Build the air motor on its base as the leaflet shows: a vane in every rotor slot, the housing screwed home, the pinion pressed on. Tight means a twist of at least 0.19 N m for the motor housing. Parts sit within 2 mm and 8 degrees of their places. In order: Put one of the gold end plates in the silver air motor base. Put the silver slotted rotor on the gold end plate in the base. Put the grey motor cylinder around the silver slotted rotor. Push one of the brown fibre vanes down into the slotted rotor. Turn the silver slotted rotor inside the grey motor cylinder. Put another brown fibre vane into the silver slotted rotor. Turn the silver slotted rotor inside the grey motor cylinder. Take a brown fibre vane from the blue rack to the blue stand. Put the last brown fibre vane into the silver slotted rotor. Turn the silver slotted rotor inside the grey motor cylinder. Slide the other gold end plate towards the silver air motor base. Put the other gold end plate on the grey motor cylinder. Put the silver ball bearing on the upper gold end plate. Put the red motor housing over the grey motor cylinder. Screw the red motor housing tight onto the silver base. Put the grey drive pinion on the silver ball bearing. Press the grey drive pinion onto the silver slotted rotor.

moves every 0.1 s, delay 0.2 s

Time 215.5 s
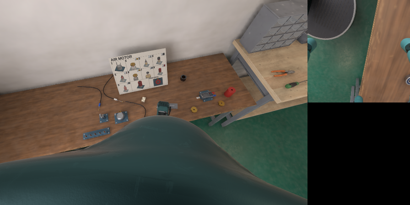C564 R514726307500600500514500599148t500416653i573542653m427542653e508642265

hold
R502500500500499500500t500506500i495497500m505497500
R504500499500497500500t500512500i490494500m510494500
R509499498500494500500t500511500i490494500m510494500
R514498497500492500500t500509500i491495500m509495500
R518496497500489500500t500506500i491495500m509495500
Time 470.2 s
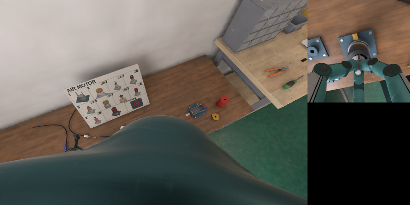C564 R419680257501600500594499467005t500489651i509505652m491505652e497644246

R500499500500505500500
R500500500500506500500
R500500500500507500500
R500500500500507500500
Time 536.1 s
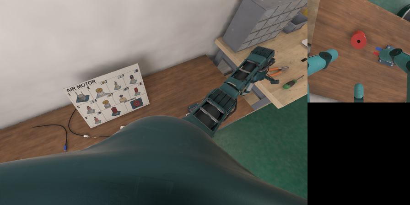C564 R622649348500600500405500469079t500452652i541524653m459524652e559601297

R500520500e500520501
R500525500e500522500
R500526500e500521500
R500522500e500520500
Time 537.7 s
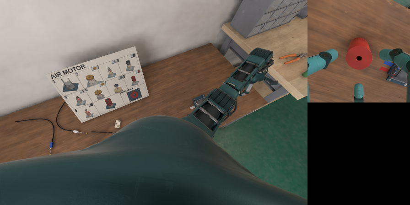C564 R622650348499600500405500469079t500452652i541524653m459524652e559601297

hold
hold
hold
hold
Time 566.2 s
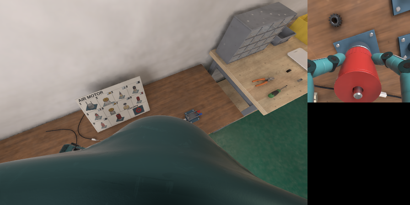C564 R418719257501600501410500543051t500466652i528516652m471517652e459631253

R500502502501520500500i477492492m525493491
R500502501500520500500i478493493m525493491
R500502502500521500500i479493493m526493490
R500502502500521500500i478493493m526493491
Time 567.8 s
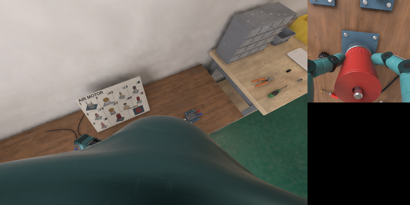C564 R419719257501600500503500600051t500466652i528516652m471517652e477639255

R501503501500521500500i477492492m526493490
R501503501500521500500i478493492m526493490
R501503501500521500500i478493492m526493490
R501503501500520499500i478493492m526493491
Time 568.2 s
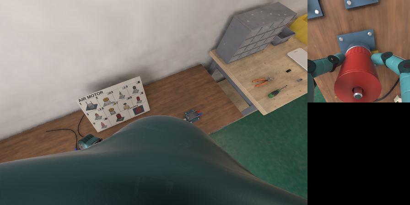C564 R419719257501600499531500595051t500466652i528516652m471517652e482641254

R501502501501520499500i478493492m526493491
R501502501501521500500i478493493m526493491
R501503501500521500500i478492492m526493490
R501503500500520500500i478493492m526493490
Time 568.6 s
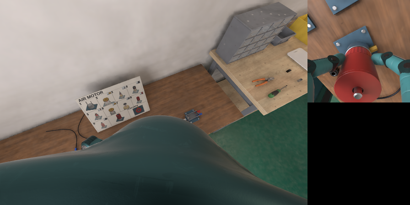C564 R419719257502600499556500583051t500466652i528516652m471517652e487642252

R501503500500520500500i477492492m526493490
R501503500500521500500i478493492m526493490
R501503500500521500500i478493492m526493490
R501503500500520500500i478493492m526493490
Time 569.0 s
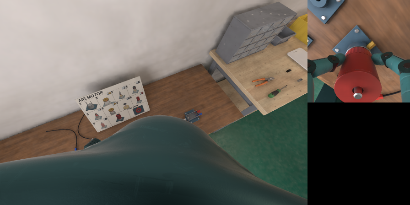C564 R419719257501600499577500564051t500466652i528516652m471517652e491643250

R501503500500520500500i478493492m526493490
R501503500500521500500i478493492m526493490
R501503500500521500500i478493492m526493490
R501503500500520500500i479493493m526493491
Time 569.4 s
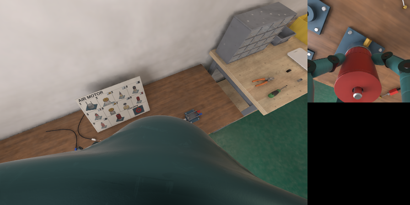C564 R419719257500600499592500539051t500466652i528516652m471517652e495644248

R501503499500518499500i478493492m526493490
R501503499500515499500i478493492m526493490
R501504500500511500500i479493493m526493491
R501504500500507500500i479494493m526493490
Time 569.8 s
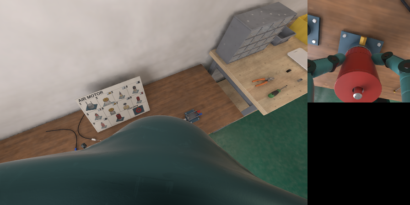C564 R419719257500600499599500514051t500466652i528516652m471517652e498644247

Ri479494493m526493490
Ri478493492m526493490
Ri478493493m526493491
Ri479493493m526493491
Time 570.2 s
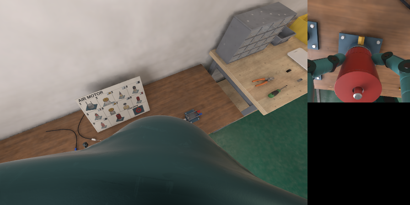C564 R419719257500600499600500505051t500466652i528516652m471517652e499644247

Rt500515495i482493494m522494492
Rt500506498i492498498m510497497
Rt500499500i500500501m500500501
Rt500499500i501500500m499500500
Rt500498500i501501500m499501500
Rt500498500i501501500m499501500
Rt500496500i503502500m496502500
R500500500t500492500i508505500m493504500
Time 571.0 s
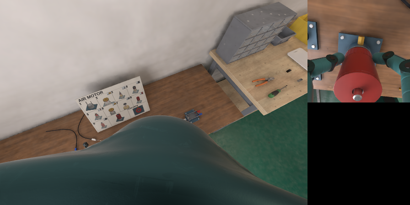C564 R419720257500600499600500505056t500463652i531518652m469518652e499644247

hold
Rt500497501i505503500
hold
R499500500500498500500
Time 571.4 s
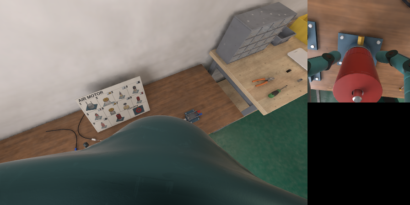C564 R419720257500600499600500505070t500456652i537521652m463521652e499644247

R499500500501495500500
R499500500501490500500
R500500500501486500500
R500500500500480500500
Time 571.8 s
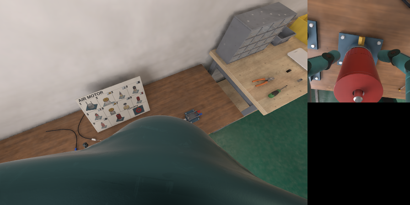C564 R419720257501600499600500508072t500456653i539522652m462522652e499644247

R500500500500474500500
R499500500500468500500
R500500500500464500500t500499500
R500500500500462500500
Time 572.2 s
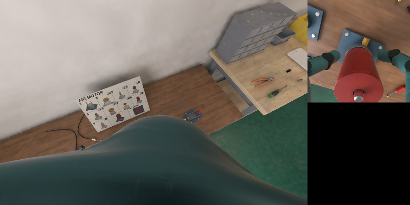C564 R419720257501600500594499535072t500456653i539522652m461522652e496644248

R500500500500462500500
R499500501500462500500
R500500501499462500500
R500500501499462500500
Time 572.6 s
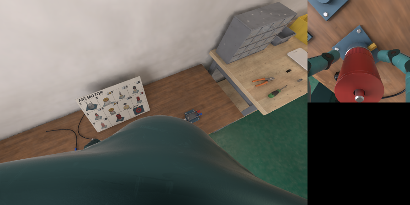C564 R419720256500600501564499577073t500456653i539522652m461522652e490643250

R500500500500462500500
R500500499500462499500
R500499499500462499500
R499499500500462500500
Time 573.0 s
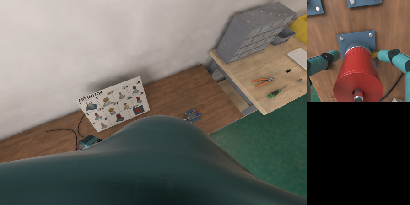C564 R419721257499600500515500599073t500455653i539522652m461522652e481640254

R499500500500462500500
R500500500500461499500
R500499500500461499500
R499499500500462500500
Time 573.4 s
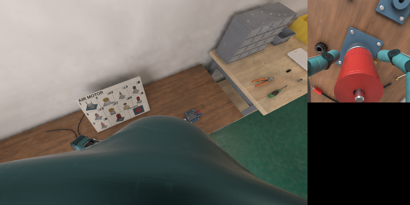C564 R419720257499600500461499592073t500455653i539522652m461522652e471636256

R500500500500463500500
R500500500500462500500
R500500500500462500500
R500500500501462500500
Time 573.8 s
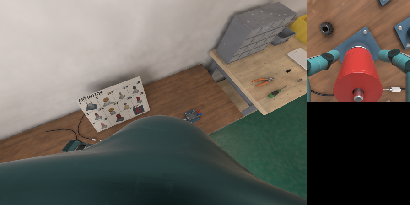C564 R419720257499600500419500559073t500455653i539522652m461522652e462632255

R500500499501462500500
R500500499500462500500
R500500500500462500500
R500500500501462500500
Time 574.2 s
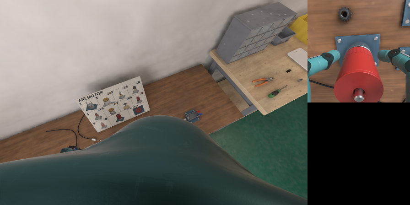C564 R419720257499600500400499508073t500455653i539522652m461522652e459630251

R500500500501462500500
R500500500500462500500
R501500500500462500500
R501500499500461500500
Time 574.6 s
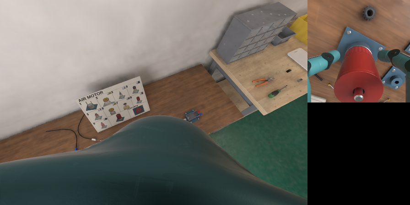C564 R419720257499600500411499455073t500455653i539522652m461522652e462632247

R501500499501462500500
R500500499500462500500
R500500500500462500500
R500500500500462501500
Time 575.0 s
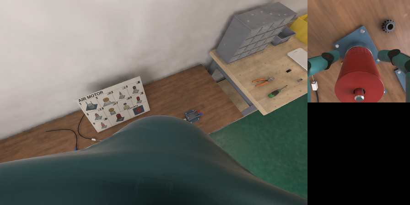C564 R419720257500600499447500415073t500455653i539522652m461522652e470637244

R500500500500462501500
R500500500500462501500
R500500500500462500500
R501500500500462500500
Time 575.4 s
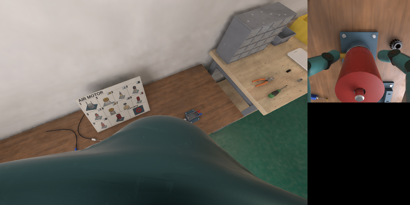C564 R419720257500600499499499400073t500455653i539522652m461522652e480640244

R501500500500462501500
R501500500500462501500
R501500500500462501500
R501500500500465500500
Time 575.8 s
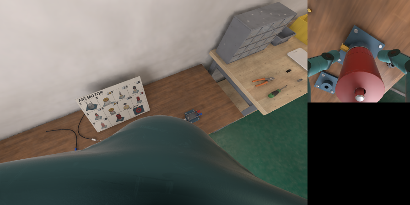C564 R419720256501600499551499414073t500455653i539522652m461522652e490643245

R501501500500469500500
R500500501500474501500
R501500500500479501500
R501500500500485500500
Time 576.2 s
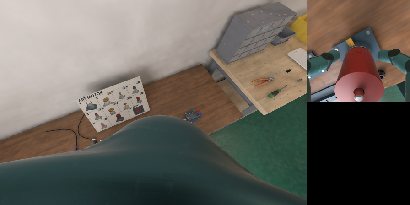C564 R419720256501600500586499449073t500455653i539522652m461522652e497644246

R501500500500490500500
R500500501500495500500
hold
R500500500
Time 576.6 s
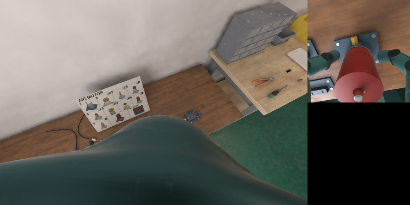C564 R419720256500600500595500470073t500455653i539522652m461522652e499644246

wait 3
Rt500505500i496498500m504498500
hold
Rt500505500i496498500m504498500
Rt500506500i496498500m504498500
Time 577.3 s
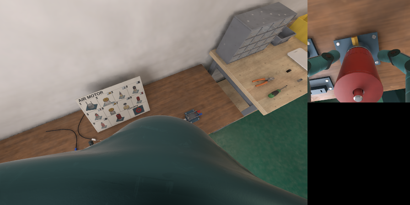C564 R419720256500600500596500472071t500456653i538522652m462522652e499644246

Rt500506500i496498500m504498500
Rt500506500i496498500m504498500
Rt500500499i496498500m504498500
Ri496498500m504498500
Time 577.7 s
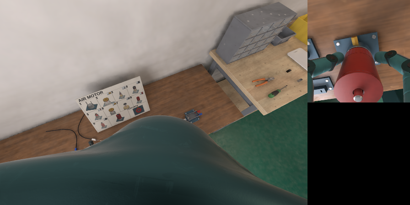C564 R419720256500600500596500472059t500463653i533519652m467519652e499644246

Rt500503499i498499500m501499500
Rt500508499i495497499m505497499
Rt500511498i491494497m509495497
Rt500512497i489493496m511493496
Rt500511497
hold
Rt500510497
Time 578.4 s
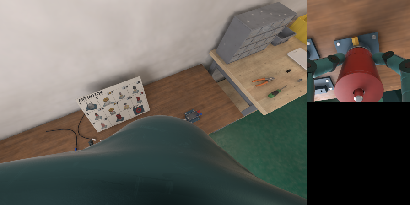C564 R419720256500600500596500472053t500466653i530517652m470517652e499644246

R502500500
hold
R502500499
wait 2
R502500500500502500500
R502500500500505500500
R502500499500509499500
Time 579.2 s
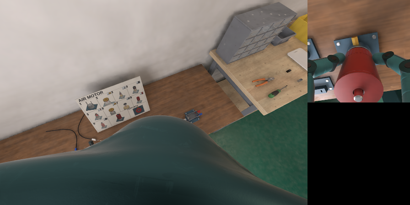C564 R419720256500600500596500472053t500465653i530517652m470517652e500644246

R501500499500513499500
R501500500500517500500
R501500499500519500500
R501500499500521500500
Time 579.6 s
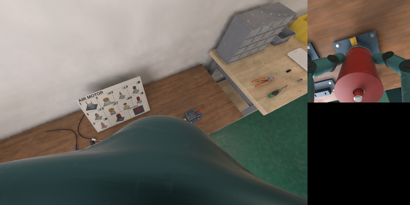C564 R419720256500600500592500461053t500465653i530517652m470517652e499644246

R501500499500521500500i490493497m509493497
R501500500500521500500i490493497m509493497
R500500500499521499500i490493497m509493497
R500500499500521499500i490493497m509493497
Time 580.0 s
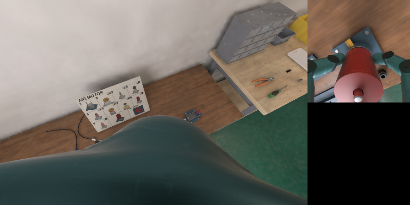C564 R419720256500600500578500437053t500465652i530517652m470517652e496644245

R501500499500521500500i490493497m510493497
R500500499500521500500i490493497m510493497
R500500499500521500500i490493497m509493497
R500500499500520500500i490493497m510492497
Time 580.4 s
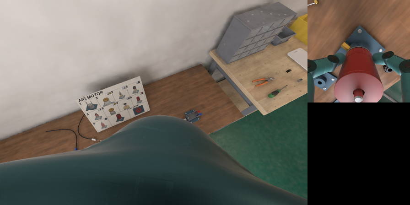C564 R419720256500600500556500417053t500465652i530517652m470517652e492643245

R500500499500520500500i490493497m509492497
R500500499500520499500i490493496m509492496
R500500499500520499500i490493496m509492496
R500500499499520500500i491493497m509492497
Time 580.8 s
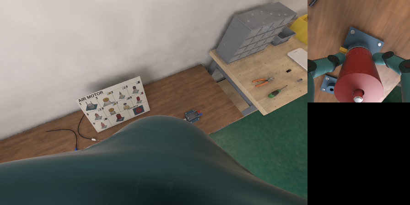C564 R419720256499600500530500405053t500465652i530517652m470518652e487642244

R500499499499521500500i491493497m509492497
R500499499500521500500i491492497m509492497
R500500499500520500500i491492497m510492497
R500500499500520500500i491492497m510492497
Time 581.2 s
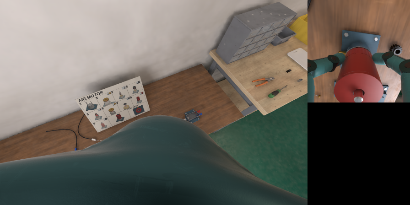C564 R419720256500600500497500400053t500465652i530517652m470518652e480640243

R500500499499520500500i491492497m509492497
R500500499499521500500i491492497m509492497
R500500500500521499500i491492497m509492497
R500500499500520499500i491492497m509492497
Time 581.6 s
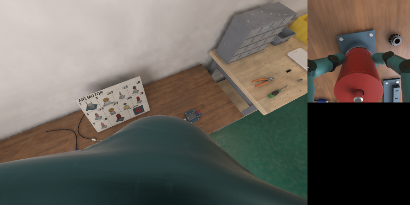C564 R419720256499600500473500404053t500465652i530517652m470518652e476639243

R500500499500520500500i491492497m510491497
R500500499499521500500i491492497m509491497
R500500499499520500500i491492497m509491497
R499500500500520500500i491492497m510491497
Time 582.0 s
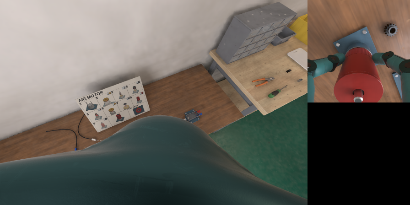C564 R419720257500600500446500416053t500465652i530517652m470518652e470637244

R499500500500520500500i491492497m510491497
R500500500500521500500i491492497m509491497
R500500500499521500500i491492497m509491497
R499500500499520500500i491492496m509491496
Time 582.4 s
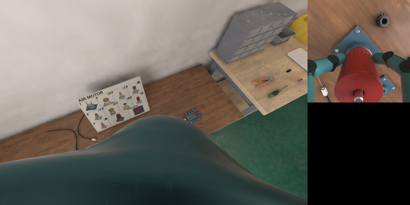C564 R419720257500600500424500435053t500465652i530517652m470518652e465634245

R499500500500520500500i491492496m509491496
R499500500500520500500i491492497m509491497
R499500500500520500500i491492497m509491497
R499500500500520500500i491492497m509491497
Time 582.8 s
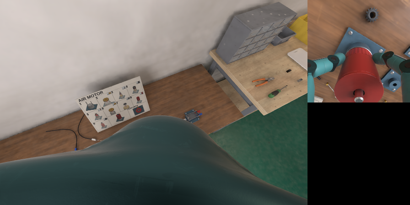C564 R419721256500600500409500460053t500466652i530517652m470518652e461632247

R499500500500521500500i491492497m509491497
R499500500499521500500t500510498i491492497m509491497
R499500500499520500500i491492497m509491497
R500500500500520500500i491492497m509491497
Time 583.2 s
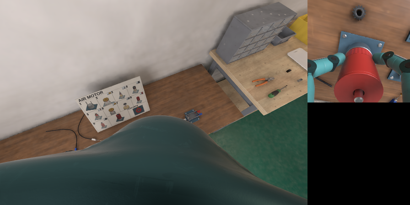C564 R419721257500600501401500488053t500465652i530517652m470518652e459630249

R500500500500520501500i491492497m509491497
R500500500500520501500i491492496m509491496
R500500501500520500500i491492496m509491496
R499500501500521500500i491492496m509491496
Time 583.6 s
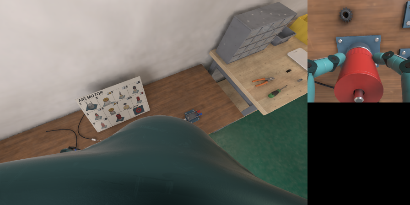C564 R419720257500600500401500517053t500466653i530517652m470518652e459630252

R499500500500521500500i491492497m509491497
R500500500500520501500i491492497m509491497
R500500501500520501500i491492497m509491497
R500500501500520501500i491492497m509491496
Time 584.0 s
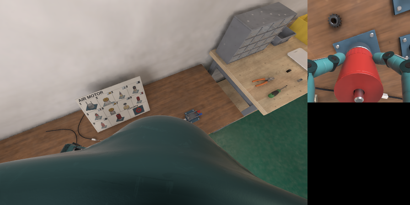C564 R419721257500600501410500544053t500466653i530517652m470518652e460631254

R499500501500521500500i491492497m509491496
R500500501500521500500i491492497m509491497
R500500501500520501500i491492497m509491497
R500500501500520501500i491492497m509491497
